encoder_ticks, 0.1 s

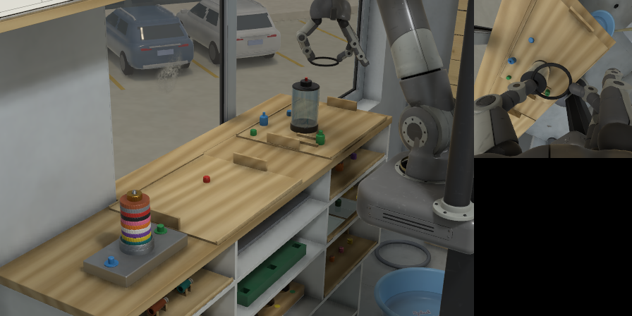R joints 17 24 -29 83 -12 89 70, 517 -352 208, 3 2 -100, -81 -59 -4, 61, tips 0 -44 168, 30 104 173, 0 41 167, -30 106 172. Torso joints 664. Base. Camera -487 1555 812, 52 -76 -39, -82 -57 1
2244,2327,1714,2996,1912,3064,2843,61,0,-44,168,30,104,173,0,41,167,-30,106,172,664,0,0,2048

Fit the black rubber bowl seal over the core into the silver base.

2196,2272,1732,3065,1894,3035,2828,46,0,-37,166,30,109,170,0,30,164,-30,108,170,664,0,0,2048
